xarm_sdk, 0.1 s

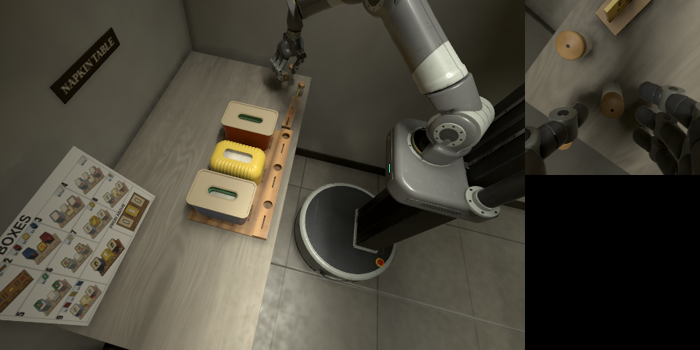R 579 -430 95, 0 0 -100, 76 65 0, 53, tips 0 -39 176, 30 37 178, 0 37 178, -30 37 178. Base. Camera 489 553 836, 7 -48 -88, -96 -26 7
arm.set_servo_cartesian([578.9, -429.6, 94.9, -179.9, -0.2, 130.6])
arm.set_gripper_position(294)
arm.move_thumb(0.0, -39.3, 175.7)
arm.move_index(30.3, 36.9, 177.8)
arm.move_middle(0.0, 36.7, 177.9)
arm.move_ring(-30.3, 36.9, 177.8)
base.move(0.0, 0.0, 0.0)

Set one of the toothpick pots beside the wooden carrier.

arm.set_servo_cartesian([580.7, -429.7, 76.8, -180.0, -0.1, 130.6])
arm.set_gripper_position(273)
arm.move_thumb(0.0, -37.7, 175.6)
arm.move_index(30.3, 35.1, 177.8)
arm.move_middle(0.0, 35.1, 177.9)
arm.move_ring(-30.3, 35.1, 177.8)
